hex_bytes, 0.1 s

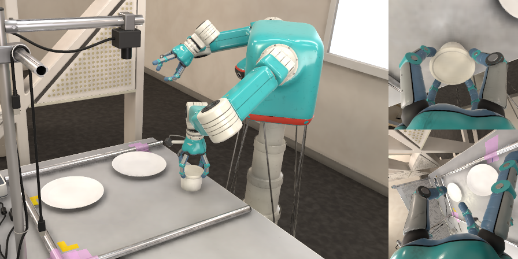R -81 451 1568, -70 71 -13, 62 51 -60, 36, tips 0 -25 123, 96 0 109, 0 25 123, -96 0 109. L 45 727 1359, 0 100 1, -79 0 61, 79, tips 0 46 123, 48 0 123, 0 -46 123, -44 0 123. Camera 792, 3 39 92, 100 -7 0

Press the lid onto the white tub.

800800800800800800B6D8008008008008008008008008008008008007FB7FE7E08008008007E1800800800800800800800800800800800800
